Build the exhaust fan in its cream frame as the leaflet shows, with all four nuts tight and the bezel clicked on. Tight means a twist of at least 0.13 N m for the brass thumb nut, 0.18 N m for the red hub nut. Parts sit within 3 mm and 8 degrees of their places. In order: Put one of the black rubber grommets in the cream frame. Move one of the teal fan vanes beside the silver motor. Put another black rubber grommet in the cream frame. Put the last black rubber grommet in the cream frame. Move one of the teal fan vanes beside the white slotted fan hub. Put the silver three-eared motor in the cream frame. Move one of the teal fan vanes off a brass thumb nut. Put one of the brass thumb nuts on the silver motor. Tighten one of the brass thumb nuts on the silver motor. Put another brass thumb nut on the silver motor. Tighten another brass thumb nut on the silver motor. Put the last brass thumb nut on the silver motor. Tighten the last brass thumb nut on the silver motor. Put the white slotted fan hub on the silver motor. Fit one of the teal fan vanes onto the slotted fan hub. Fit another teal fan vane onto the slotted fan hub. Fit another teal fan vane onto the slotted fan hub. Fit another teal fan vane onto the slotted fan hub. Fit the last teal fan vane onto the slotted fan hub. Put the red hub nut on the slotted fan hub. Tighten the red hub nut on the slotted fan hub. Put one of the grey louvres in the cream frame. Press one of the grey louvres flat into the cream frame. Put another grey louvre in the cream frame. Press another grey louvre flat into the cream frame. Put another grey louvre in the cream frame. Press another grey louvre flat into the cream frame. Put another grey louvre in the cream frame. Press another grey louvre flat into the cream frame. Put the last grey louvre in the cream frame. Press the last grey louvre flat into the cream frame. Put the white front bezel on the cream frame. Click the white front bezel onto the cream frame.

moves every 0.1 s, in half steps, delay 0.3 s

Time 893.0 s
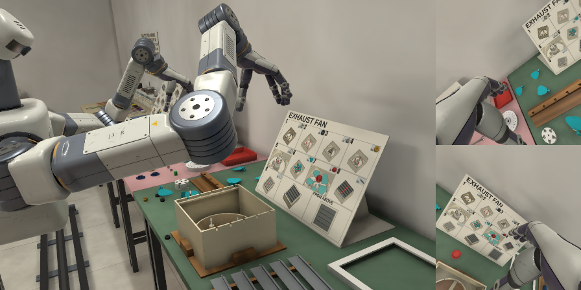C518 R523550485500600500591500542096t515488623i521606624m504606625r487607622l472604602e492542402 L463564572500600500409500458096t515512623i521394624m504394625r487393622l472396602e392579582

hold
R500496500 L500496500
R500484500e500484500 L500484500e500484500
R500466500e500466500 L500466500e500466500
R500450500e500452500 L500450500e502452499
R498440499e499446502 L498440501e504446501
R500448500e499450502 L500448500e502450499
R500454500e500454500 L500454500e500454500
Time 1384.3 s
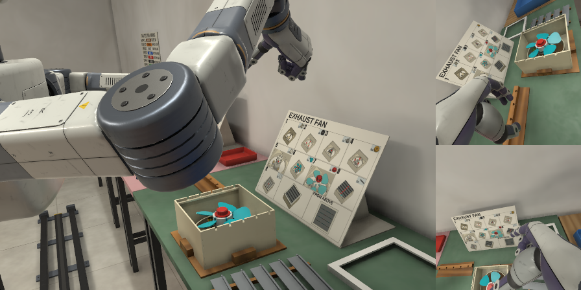C518 R526524443468563571594532514072t515488623i515605624m506543574r490540566l479539560e487525339 L464590545500600500413500549042t515481624i523424625m506425625r490460566l479461559e363535563

R470416520582516601500e489528474
R483416506578514610500e488526476 Le501498502
R498422494576512619500e488530478
R516430483575510623500e489530480
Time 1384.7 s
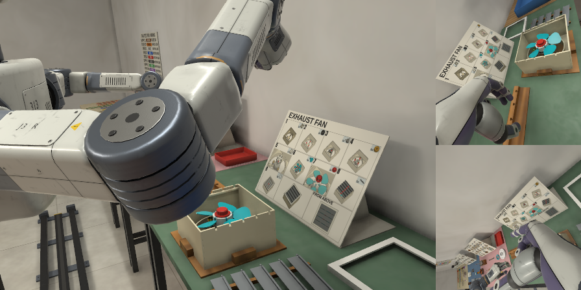C518 R517508452462496592568567531072t515488623i515605624m506543574r490540566l479539560e485530334 L464590545500600500413500549042t515481624i523424625m506425625r490460566l479461559e363534563

R532446473574508627500e489526482
R547466465571506630500
R556490461570504635500
R561518457568504633500
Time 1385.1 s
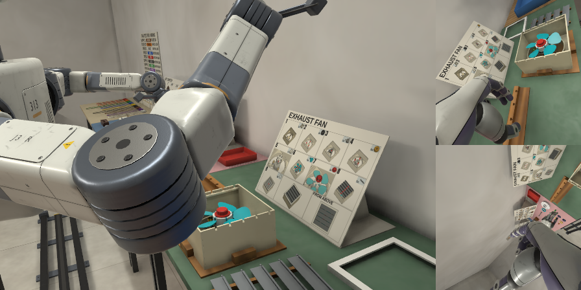C518 R519491450500434575512574566072t515488623i515605624m506543574r490540566l479539560e482535329 L464590545500600500413500549042t515481624i523424625m506425625r490460566l479461559e363534563

R562546459568504635500
R556572463565506632500
R545594468560508627500e494522493
R534610471556512622500e495512495
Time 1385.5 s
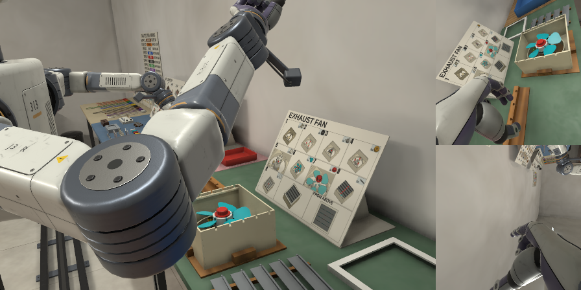C518 R533490440566437541466524591072t515488623i515605624m506543574r490540566l479539560e480538326 L464590545500600500413500549042t515481624i523424625m506425625r490460566l479461559e363534563

R518622473551518619500e494514491
R499632473549522616500e495512495
R483636473540526607500e495514495 L500502500
R468638473535530603500e495512495
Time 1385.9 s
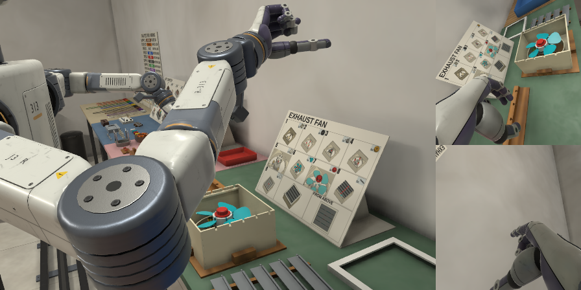C518 R543511433598500521480459589072t515488623i515605624m506543574r490540566l479539560e479543325 L464590545500600500413500549042t515481624i523424625m506425625r490460566l479461559e363535563

R456632472529532596500e495510497 Le499504502
R444624469523536587500e497508497
R438612469516536578500e497508497
R434600468510536572500e498508499
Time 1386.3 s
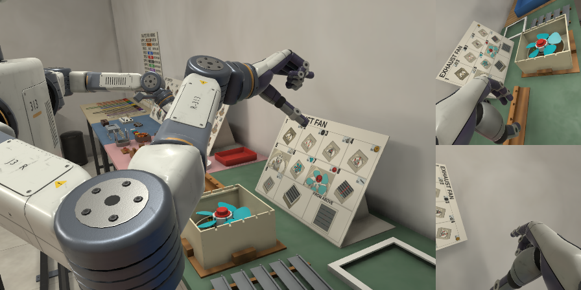C518 R538540428578561514534441573072t515488623i515605624m506543574r490540566l479539560e478546324 L464590545500600500413500549042t515481624i523424625m506425625r490460566l479461559e363534563

R433586466506534563500e498506499
R436574467502532555500e499502498
R440562468498530548500
R445548471496526540500
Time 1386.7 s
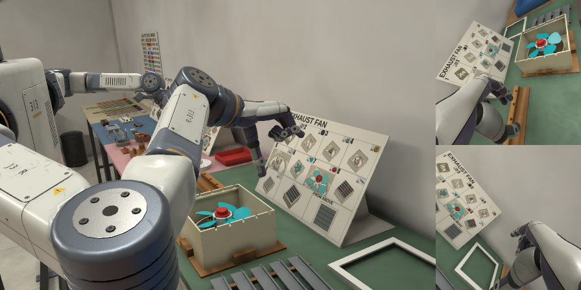C518 R524563421540591508576462554072t515488623i515605624m506543574r490540566l479539560e477548323 L464590545500600500413500549042t515481624i523424625m506425625r490460566l479461559e363535563

R452540473496522532500
R460530479496518524500
R471522483496514517500
R481514490497508511500
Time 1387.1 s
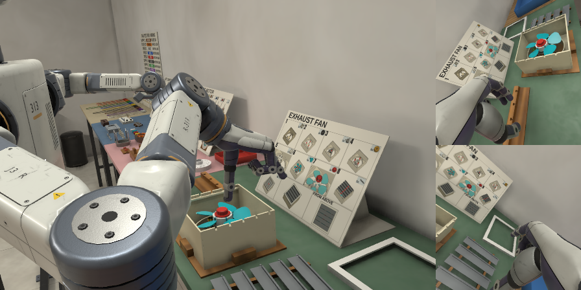C518 R511575415511599503592489537072t515488623i515605624m506543574r490540566l479539560e476549323 L464590545500600500413500549042t515481624i523424625m506425625r490460566l479461559e363535563

R492506494498504507500
hold
R500500500
hold
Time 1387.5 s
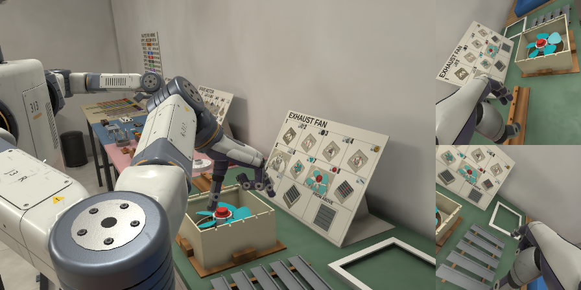C518 R506579412501600501596499529072t515488623i515605624m506543574r490540566l479539560e476550322 L464590545500600500413500549042t515481624i523424625m506425625r490460566l479461559e363535563

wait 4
R496524499t500503501i500494502
R491552496499498498500t500512501i500483498
R484582496i500484498e479528483
R482596494501498498500t500512500i500488494e473536482
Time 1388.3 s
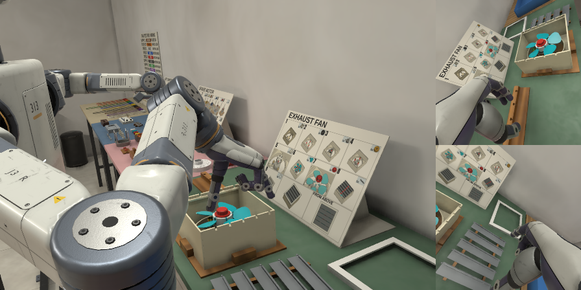C518 R506580412500600500596500529072t515488623i515605624m506543574r490540566l479539560e476550323 L464590545500600500413500549042t515481624i523424625m506425625r490460566l479461559e363535563

R482606494501498496500t500509496i501488484e469546485
R482612492t500511490i501489486e467550486
R480612495499498498500t500512483i501491490e470546489
R480608495501498498500t500510486i500498498e471542491
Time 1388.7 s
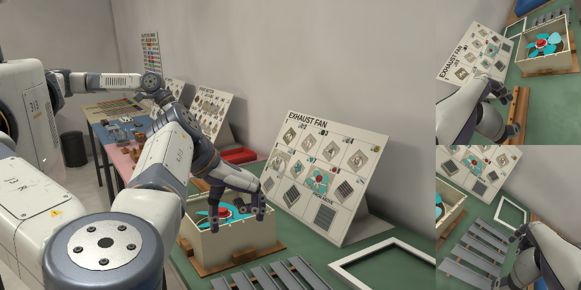C518 R503593411501600500595499530050t515500624i515587622m506543574r490540566l479539560e473555320 L464590545500600500413500549042t515481624i523424625m506425625r490460566l479461559e363535563

R482604494501498496500t501510491i501496499
R484598494t500502501i501494498m500500499r500500499l500500499
R489580497499498498500t500503500i500497500m501500500r501500500l500500499
R494560500t500504498i500496499m500500499r500500499
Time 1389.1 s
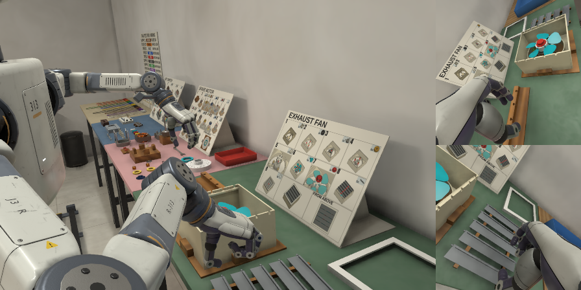C518 R500615410503600500595497531029t516515609i516575608m506543574r490540566l479539560e467564318 L464590545500600500413500549042t515481624i523424625m506425625r490460566l479461559e363535563

R498532501t501513495i501491497m500500497r500500497l500500498
Rt501501499i500501500m500500501r500500501l500500501
Rm500500501
Ri499506502r500500502
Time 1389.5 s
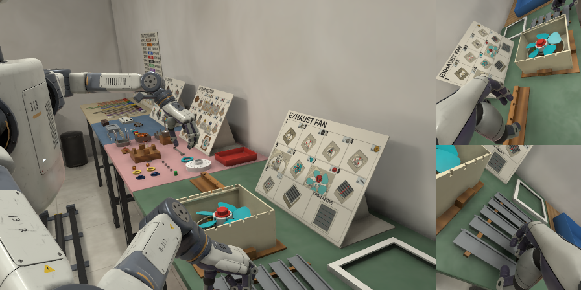C518 R497631409504600500594496533021t516521607i517571607m506543574r490540566l479539559e462571318 L464590545500600500413500549042t515481624i523424625m506425625r490460566l479461559e363535563

hold
R500508500
R501522502502500499500
R499532502502500501500
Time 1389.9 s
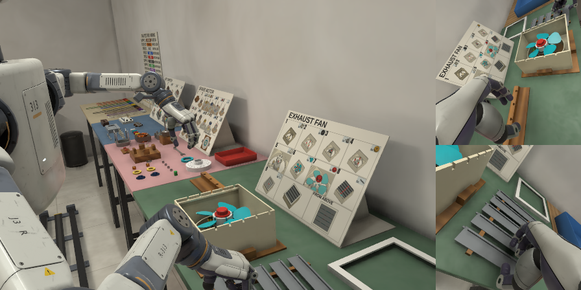C518 R497632409504600500594496532020t517523606i517571607m506543574r490540566l478539560e462572318 L464590545500600500413500549042t515481624i523424625m506425625r490460566l479461559e363535563

R498528501
R498518501
R493512498
R489506497
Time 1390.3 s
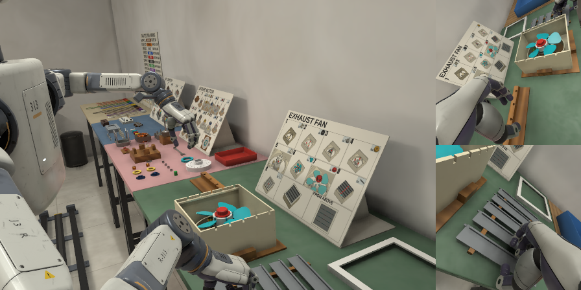C518 R497636409504600501595496532020t517522606i517571607m506543574r490540566l478539560e461574319 L464590545500600500413500549042t515481624i523424625m506425625r490460566l479461559e363535563

R486504495e499496496
R489502497
hold
hold
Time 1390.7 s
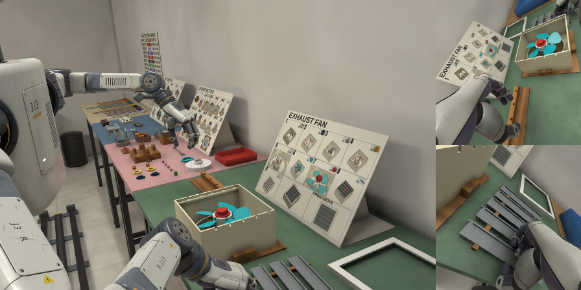C518 R496639409504600501595496532021t517522606i517571607m506543574r490540566l478539560e460575319 L464590545500600500413500549042t515481624i523424625m506425625r490460566l479461559e363535563

hold
Rt500505500i500495500
hold
hold
Rt500499500i500499500
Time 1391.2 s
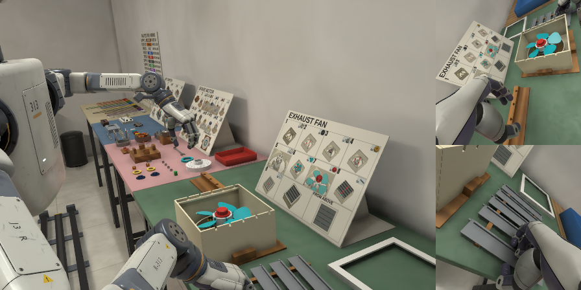C518 R495639409504600501595496532021t517522606i517572607m506543574r490540566l478539560e460574318 L464590545500600500413500549042t515481624i523424625m506425625r490460566l479461559e363535563

Rt500502499i501497499m500500498r500500498l501500498
Ri501496498m500500497r500500497l501500497
Rt500504499m500500497r500500497
Ri500496499m500500497r500500497l500500497
Rm500500497r500500497
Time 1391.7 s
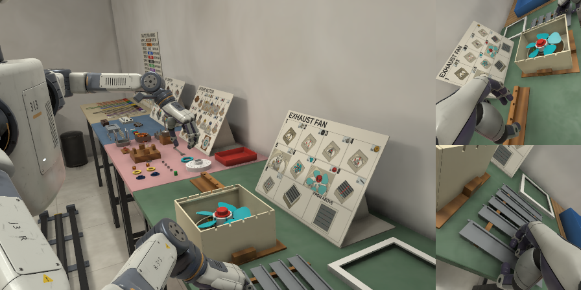C518 R495639409504600501595496532017t517524606i517569608m506543573r490540565l479539559e460574318 L464590545500600500413500549042t515481624i523424625m506425625r490460566l479461559e363535563

Rm500500497r500500497l500500498
Rm500500497r500501498l500501498
hold
R499496498
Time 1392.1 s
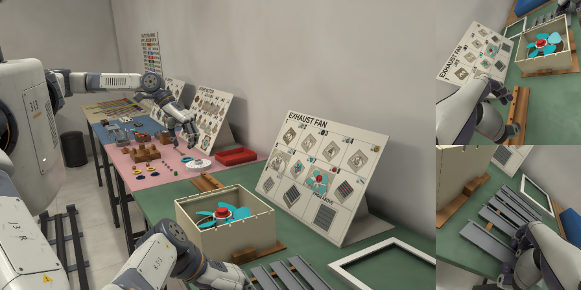C518 R495639409504600501595496532017t517524607i517569608m506543569r490540561l479539555e460574318 L464590545500600500413500549042t515481624i523424625m506425625r490460566l479461559e363535563

R499486498m500501499r499501499l500501499
R500468500
R501446502
R501422502t501505499i501495498m500500499r500501498l500500499
R500400500m500500498l500500498
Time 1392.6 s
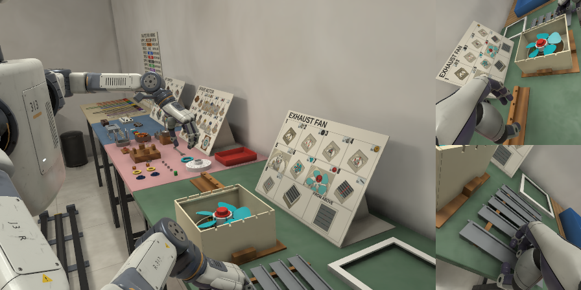C518 R495638408504600501595496532017t517524607i517569608m506544566r490541560l479540554e460574318 L464590545500600500413500549042t515481624i523424625m506425625r490460566l479461559e363535563

R502388506e527456499
R504386515e536458513
R509400543m500501499r500501499l500501499e552474540
R515428575500498500500e563496575
